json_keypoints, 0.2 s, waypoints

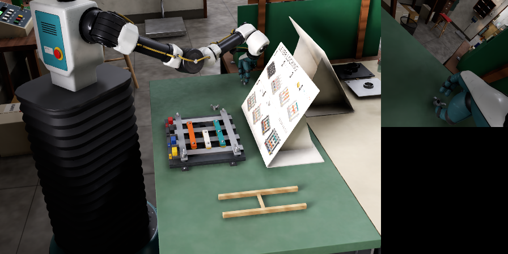R 615 -350 31, 0 0 -100, 60 80 0, 30, tips 15 25 124, 24 69 125, 6 69 125, -10 40 66, -21 39 60. Base. Camera -940 -1345 877, 65 56 -51, 63 -78 -5
{"arm": {"points": [615.4, -349.7, 150.7, 600.3, -369.9, 30.7, 630.0, -330.0, 30.6], "thumb": [15.2, 24.6, 124.5], "index": [23.8, 69.4, 125.2], "middle": [6.2, 69.3, 125.2], "ring": [-9.8, 40.5, 65.9], "little": [-21.0, 38.8, 59.9]}, "base": [0.0, 0.0, 0.000]}

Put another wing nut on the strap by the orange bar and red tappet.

{"arm": {"points": [613.7, -351.3, 137.5, 598.7, -371.6, 17.5, 628.4, -331.7, 17.4], "thumb": [15.2, 23.9, 124.4], "index": [24.1, 68.9, 125.3], "middle": [5.8, 69.3, 125.1], "ring": [-9.8, 40.5, 65.6], "little": [-20.7, 38.8, 59.9]}}
